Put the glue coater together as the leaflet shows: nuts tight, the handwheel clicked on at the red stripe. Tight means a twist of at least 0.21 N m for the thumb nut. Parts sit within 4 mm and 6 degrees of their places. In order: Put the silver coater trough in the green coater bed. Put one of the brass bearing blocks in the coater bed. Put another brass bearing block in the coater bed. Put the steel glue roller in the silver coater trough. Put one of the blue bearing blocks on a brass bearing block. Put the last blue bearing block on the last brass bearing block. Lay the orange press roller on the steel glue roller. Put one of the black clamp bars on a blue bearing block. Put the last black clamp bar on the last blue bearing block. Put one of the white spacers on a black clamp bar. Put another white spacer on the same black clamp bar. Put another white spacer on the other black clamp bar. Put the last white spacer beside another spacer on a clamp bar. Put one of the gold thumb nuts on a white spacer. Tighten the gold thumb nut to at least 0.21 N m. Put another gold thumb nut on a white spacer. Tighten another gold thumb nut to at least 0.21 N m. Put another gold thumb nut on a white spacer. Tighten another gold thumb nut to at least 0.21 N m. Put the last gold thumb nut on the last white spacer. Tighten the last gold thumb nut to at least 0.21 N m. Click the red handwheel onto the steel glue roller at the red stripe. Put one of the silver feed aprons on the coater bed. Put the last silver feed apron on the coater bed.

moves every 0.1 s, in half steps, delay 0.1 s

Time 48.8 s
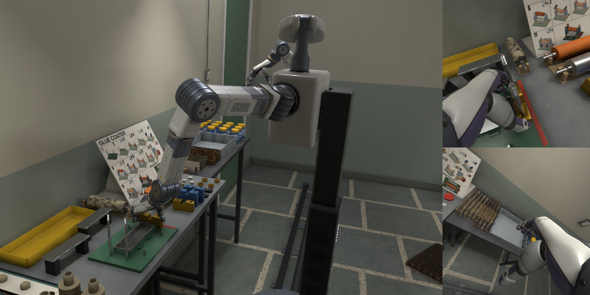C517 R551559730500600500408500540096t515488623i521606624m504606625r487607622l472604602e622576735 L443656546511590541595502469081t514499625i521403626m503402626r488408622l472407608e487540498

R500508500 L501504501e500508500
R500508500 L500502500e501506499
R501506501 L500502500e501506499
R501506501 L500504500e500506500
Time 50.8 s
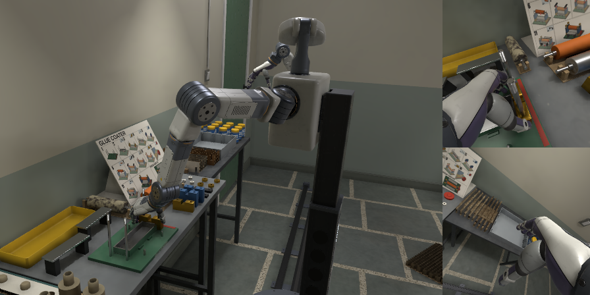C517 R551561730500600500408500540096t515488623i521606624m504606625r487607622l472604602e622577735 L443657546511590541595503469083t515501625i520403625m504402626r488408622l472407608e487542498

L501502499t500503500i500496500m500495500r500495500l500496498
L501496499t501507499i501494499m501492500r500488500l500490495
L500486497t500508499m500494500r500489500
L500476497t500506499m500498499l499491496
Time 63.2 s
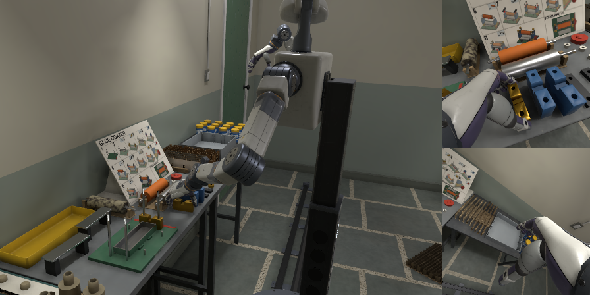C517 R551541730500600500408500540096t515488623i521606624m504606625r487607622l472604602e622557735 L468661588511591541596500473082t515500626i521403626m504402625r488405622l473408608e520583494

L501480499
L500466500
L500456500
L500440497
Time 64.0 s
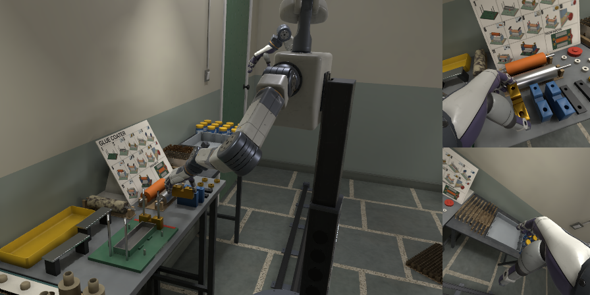C517 R551541730500600500408500540096t515488623i521606624m504606625r487607622l472604602e622557735 L468640586511591541596500474082t514500625i520402626m503402626r488405622l473408608e516570486

L486402477e478410471
L483400469e481394471
L481404457
L477416442500502500500t504468499i500519502
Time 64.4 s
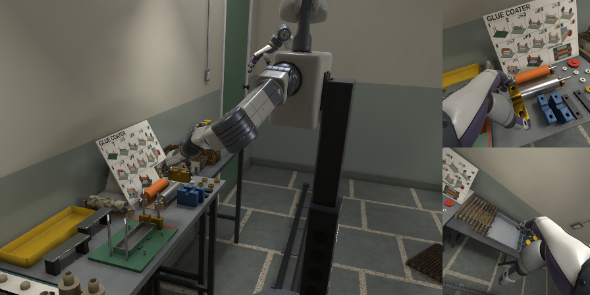C517 R551541730500600500408500540096t515488623i521606624m504606625r487607622l472604602e622557734 L464621579512591541596500473082t514500625i520402626m503402626r488405622l473408608e512549480

L470428426
L463452413501502499500
L460472408
L459486403500502500500
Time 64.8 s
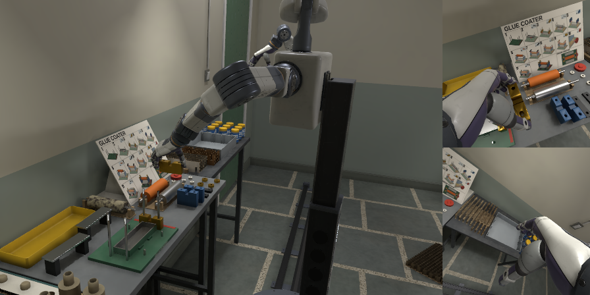C517 R551541730500600500408500540096t515488623i521606624m504606625r487607622l472604602e622557734 L457610562513590541596499472082t515500626i521402626m504402626r488405622l473408608e512520479

L457492402
L454496402
L454498405
L456498406
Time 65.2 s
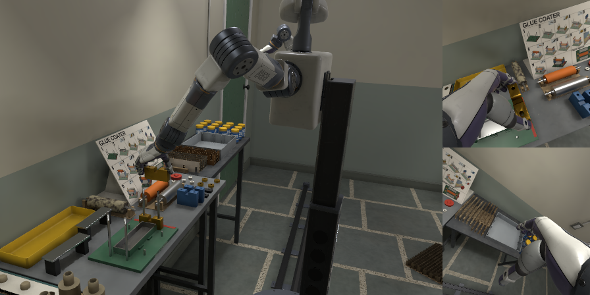C517 R551541730500600500408500540096t515488623i521606624m504606625r487607622l472604602e622557734 L447610541513590541596500471082t515500626i521402626m504402626r488405622l473408608e508504486

L456498406500502500500
L457498405
L459496403
L459494406
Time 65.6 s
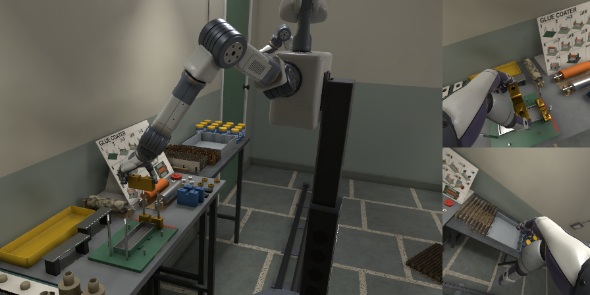C517 R551541730500600500408500540096t515488623i521606624m504606625r487607622l472604602e622557734 L438610521513590541595499470082t515500626i521402626m504402626r488405622l473408608e501502491

L459492409
L463494416499502501500
L468498428
L475510440
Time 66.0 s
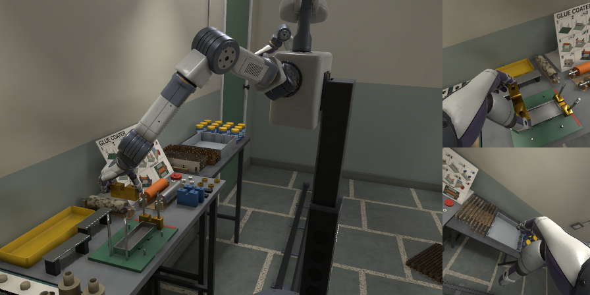C517 R551541730500600500408500540096t515488623i521606624m504606625r487607622l472604602e622557734 L430610503514591540595500469082t515500626i521402626m504402626r488405622l473408608e497508492

L482520453
L490528470
L496530487t502469499m500511500
L500524497
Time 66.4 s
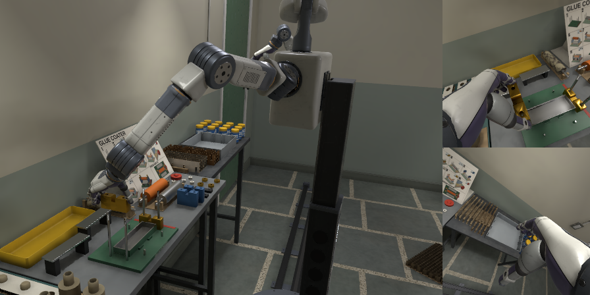C517 R551541730500600500408500540096t515488623i521606624m504606625r487607622l472604602e622557734 L427616497514590540595500469082t515500626i521402626m503402626r488405622l473407608e496517490

L500516500
hold
hold
hold
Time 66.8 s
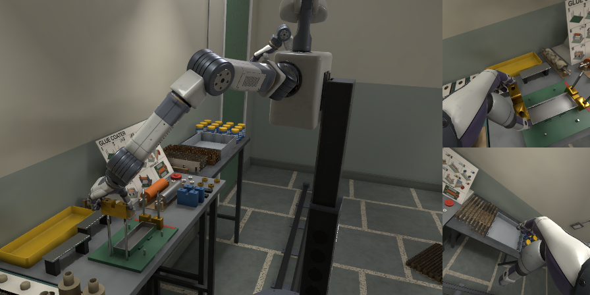C517 R551541730500600500408500540096t515488623i521606624m504606625r487607622l472604602e622557734 L427619496513591540595500469082t515500626i521402626m503402626r488405622l473407608e496519490

hold
hold
L503496503
hold
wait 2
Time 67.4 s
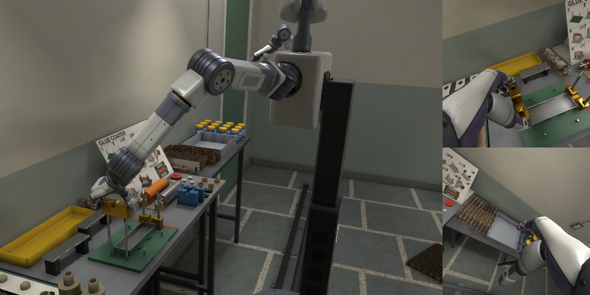C517 R551541730500600500408500540096t515488623i521606624m504606625r487607622l472604602e622557734 L427619497513591540595500469082t515500626i521402626m503402626r488405622l472407608e496519490

hold
L500496500
L501500501
L501504501
L501504501
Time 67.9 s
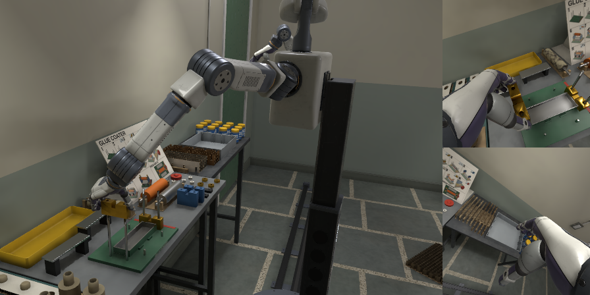C517 R551541730500600500408500540096t515488623i521606624m504606625r487607622l472604602e622557734 L427620497513591540595500469082t515500626i521402626m503402626r488405622l472406608e496520490

L500504500
L500504500501498501500
L501506501
L501506501
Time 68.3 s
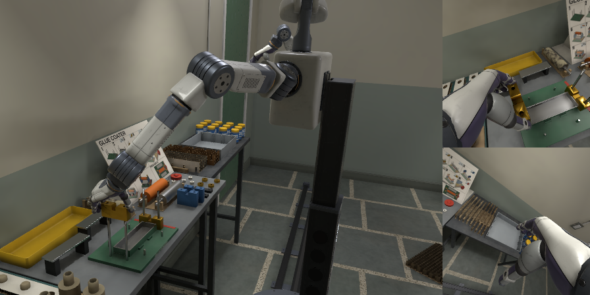C517 R551541730500600500408500540096t515488623i521606624m504606625r487607622l472604602e622557734 L427622497513590541595500470082t515500626i521402626m503402626r488405622l472406608e496521490

L500508500
L500508500
L501508501
L503506500
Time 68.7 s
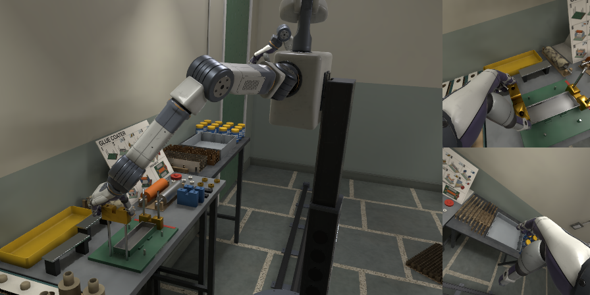C517 R551541730500600500408500540096t515488623i521606624m504606625r487607622l472604602e622557734 L427624497513590541595500470082t515500626i521402626m503402626r488405622l472406608e495524490

L501506499
L500504500
hold
hold
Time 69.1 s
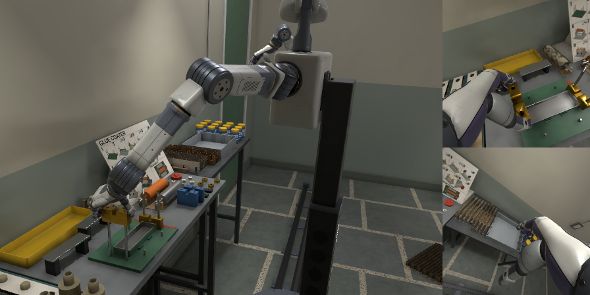C517 R551541730500600500408500540096t515488623i521606624m504606625r487607622l472604602e622557734 L427625497513590541595500470082t515499626i521402626m503402626r488405622l472406608e495525490

Lt501469499i501519502
hold
hold
hold
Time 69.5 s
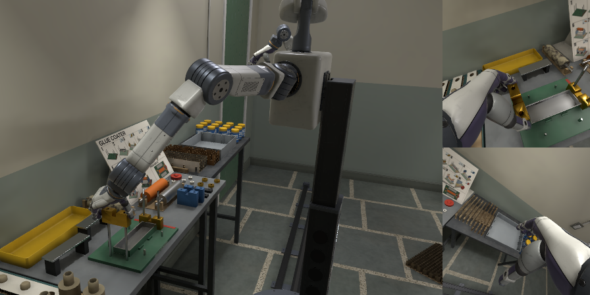C517 R551541730500600500408500540096t515488623i521606624m504606625r487607622l472604602e622557734 L427626497513590541595500470082t514499625i522403626m503402626r488405622l472406608e495525490

L501492501
hold
hold
hold
R501504501 L501498499
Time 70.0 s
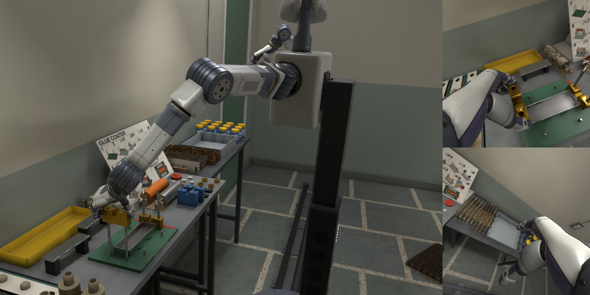C517 R551541730500600500408500540096t515488623i521606624m504606625r487607622l472604602e622557734 L427626497513590541595500470082t514499625i522403626m504402626r488405622l472406608e495525490

R501514501e500512500 L501508499t504470499i499519501m500512500e497512503
R503528500e501526501 L500522500e497526503
R503540500e501540501 L500538500e499540501
R501550501e499550499 L500548500e499548501
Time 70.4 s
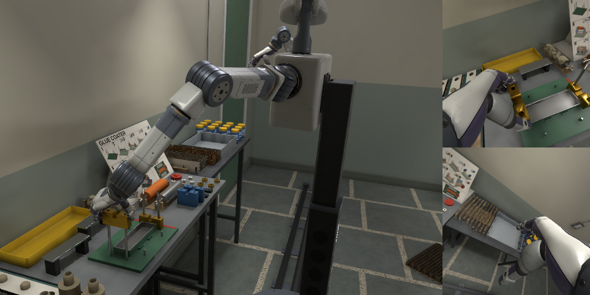C517 R551545730500600500408500540096t515488623i521606624m504606625r487607622l472604602e623562734 L427630497513590541595500470082t515500625i521403626m503402626r488405622l472406608e495530490

R501556501e499558496 L500552500e499552501
R501550501e500552497 L500546500e500548500
R503544503e500544500 L501538501e500542500
R503542503e500542500 L501536501e500540500
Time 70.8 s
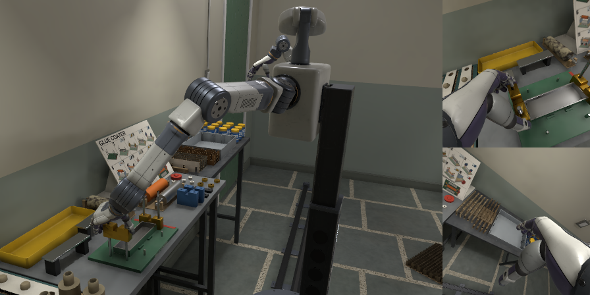C517 R551556730500600500408500540096t515488623i521606624m504606625r487607622l472604602e622573734 L427641497513590541595500470082t515500625i521403626m503402626r488405622l472406608e494541490

R503542503e500542500 L501538501e500542500
R501540501e500540500 L500536500e501540499
R501538501e501536501 L500532500e501536499
R503542500e500542500 L500538500e500540500
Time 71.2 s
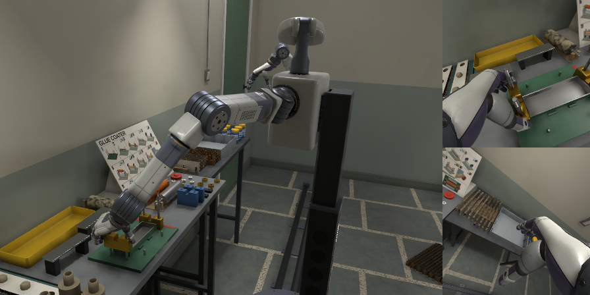C517 R551565730500600500408500540096t515488623i521606624m504606625r487607622l472604602e622582734 L427649497513590541595500470082t515500625i521403626m503402626r488405622l472406608e494549490

R503542500e500542500 L501538501e500542500
R501534501e500534503 L500530500e501534499
R501522501e501520504 L500518500e504522499
Le504508499
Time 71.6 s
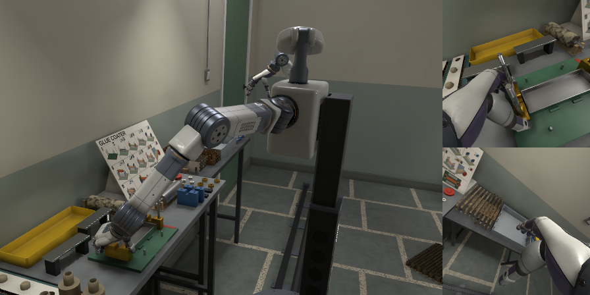C517 R551573730500600500408500540096t515488623i521606624m504606625r487607622l472604602e622589734 L427657497513590541595500470082t515500625i521403626m503403626r488405622l472406608e495557490

R501502501
hold
hold
hold
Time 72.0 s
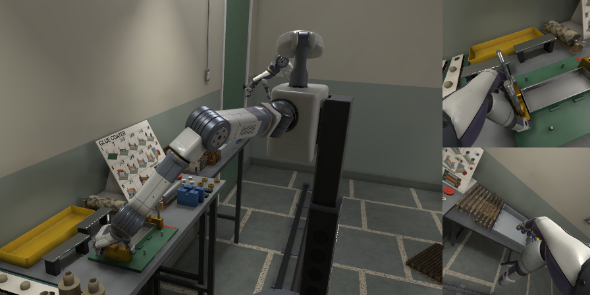C517 R551573730500600500408500540096t515488623i521606624m504606625r487607622l472604602e623589734 L427657497513590541595500470082t515500625i521404626m503403626r488405622l472406608e495557490

L500496500
hold
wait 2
L500496500
hold
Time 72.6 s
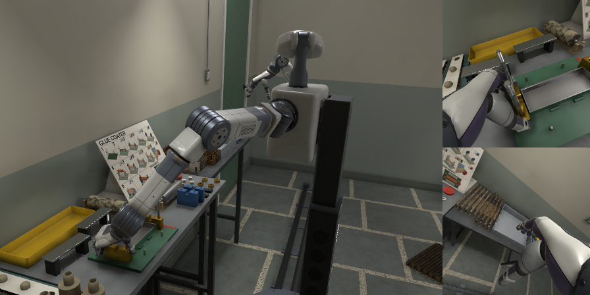C517 R551573730500600500408500540096t515488623i521606624m504606625r487607622l472604602e623589734 L427657497513590541595500470082t515500625i521403626m503403626r488405622l472406608e495557490

hold
Lt501469499
L501498501t501474500i500515502m500509501
Lt500489501i500506501m500504500l500499500
Lt500501500i500499500m500499500r500499500
Lt500503500i500498500m500498500r500497500l500498499
Lt501504500i500497500m500496500r500495500l500496498
Lt501506499i500498500m500495500r500492500l500491496
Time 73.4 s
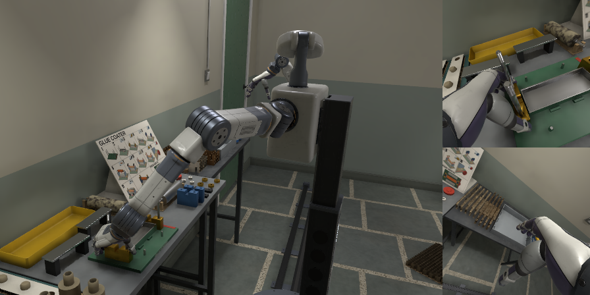C517 R551573730500600500408500540096t515488623i521606624m504606625r487607622l472604602e623589734 L427657497512590541595501470089t515504625i521400626m503400626r488402622l472404606e495556490

L501502499t500506499i500496499m501496500
hold
hold
hold
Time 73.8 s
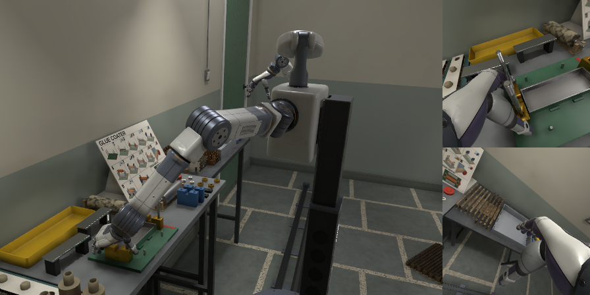C517 R551573730500600500408500540096t515488623i521606624m504606625r487607622l472604602e623589734 L427657497512590541595500470096t515510624i521396625m504396626r488396622l472397603e495557490

Lt500501500
hold
hold
L499502499
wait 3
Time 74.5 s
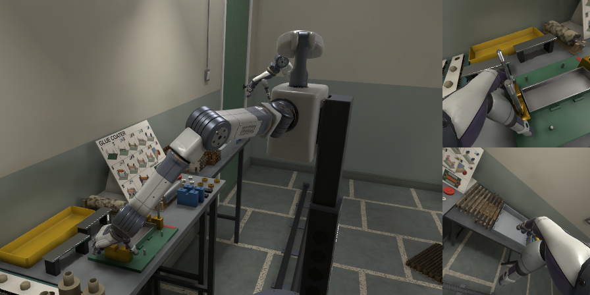C517 R551573730500600500408500540096t515488623i521606624m504606625r487607622l472604602e623589734 L427657497512590541595500470096t515510624i521396625m504396626r488396622l472397603e495557490

R500498500
R500488500e500488500 L500490500e499490501
R500476500e500476500 L500476500e499476501
R500462500e500462500 L500460500e500462500
R500452500e500450503 L501450501e501452499
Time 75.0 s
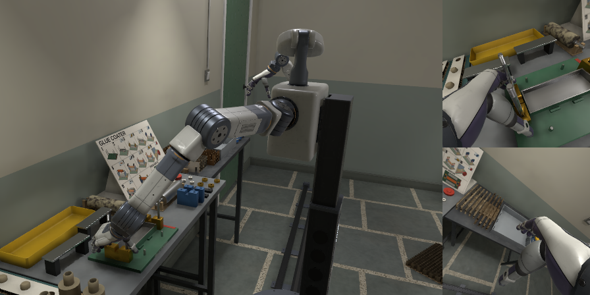C517 R551570730500600500408500540096t515488623i521606624m504606625r487607622l472604602e623584735 L427654497512590541595500470096t515510624i521396625m504396626r488396622l472397603e495552490

R500450500e500450503 L500450500e501452499
R500452500e500452503 L500454500e500454500
R500460500e500460500 L501462499e500462500
R500462500e500462500 L500462500e500462500
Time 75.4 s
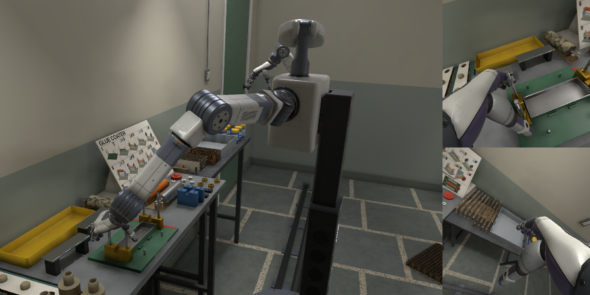C517 R551559730500600500408500540096t515488623i521606624m504606625r487607622l472604602e623574735 L427644497512590541595501470096t515510624i521396625m504396626r488396622l472397603e495542490

R500462500e500462500 L500462500e500462500
R500464500e500464500 L500462500e500462500
R500464500e500464500 L501464501e500464500
R500466500e500466500 L501466501e500466500
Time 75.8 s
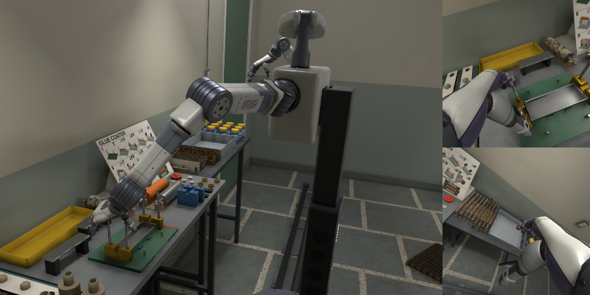C517 R551551730500600500408500540096t515488623i521606624m504606625r487607622l472604602e623566735 L427636497512590541595500470096t515510624i521396625m504396626r488396622l472397603e495534490

R500466500e501466499 L500466500e500466500
R500464500e501464499 L500462500e500464500
R500464500e499464499 L500464500e499464501
R501474499e499476496 L500474500e496472501
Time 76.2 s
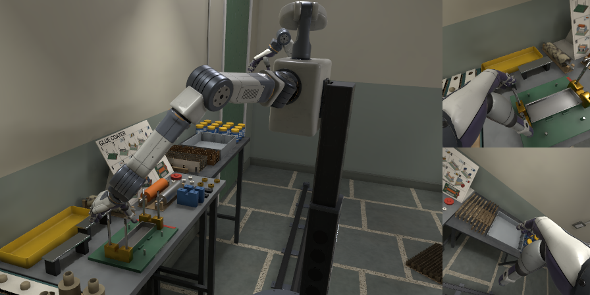C517 R551543730500600500408500540096t515488623i521606624m504606625r487607622l472604602e623559735 L427628497512590541595500470096t515510624i521396625m504396626r488396622l472397603e495527490

hold
R500498500
hold
hold
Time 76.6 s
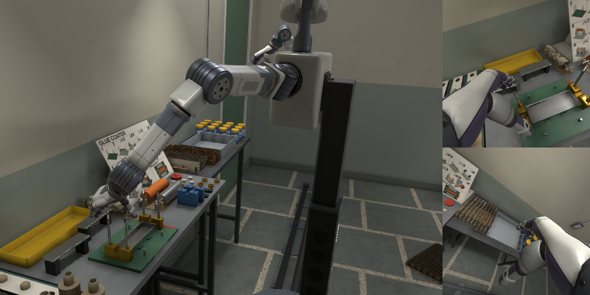C517 R551541730500600500408500540096t515488623i521606624m504606625r487607622l472604602e623557734 L427626497513590541595500470096t515510624i521396625m504396626r488396622l472397603e495525490

hold
hold
Le493496507
Le486492514
Lt500496501i500503501m500502500r500502499l500501501e483492517
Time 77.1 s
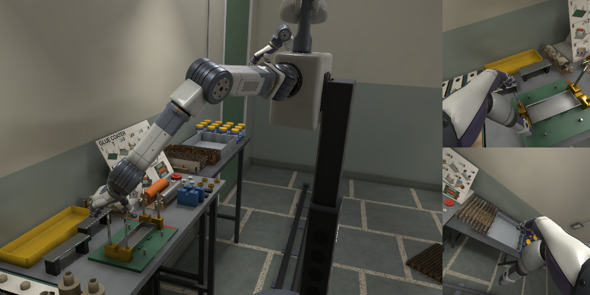C517 R551541730500600500408500540096t515488623i521606624m504606625r487607622l472604602e623557735 L427626497512590541595501470096t515510624i521396625m504396626r488396622l472397603e493524492

L500490500t500487501i500514501m500511500r500511499l500507504
L501478501t500487501r500511500
L501466507i500510499m500511499r500512500l500510504
L504458513i500508499m500511499r500511500l500511503
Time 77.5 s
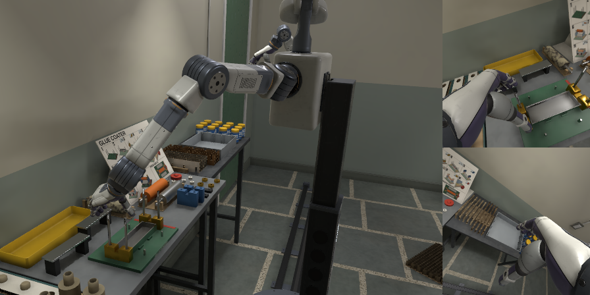C517 R551541730500600500408500540096t515488623i521606624m504606625r487607622l472604602e622557735 L427623497512590541595500470076t515499625i521410626m504406626r488407622l472404606e493520492

L507456527496502501500i500503500m500506500r500505500l500507502
R499500501 L511462545491500503500t500499498i500505500m500505500r500505500l500503500
L516476571489500506500t500494499m500503500r500502500l500499499
L522490591487500507500t500496500i500505500l499498499
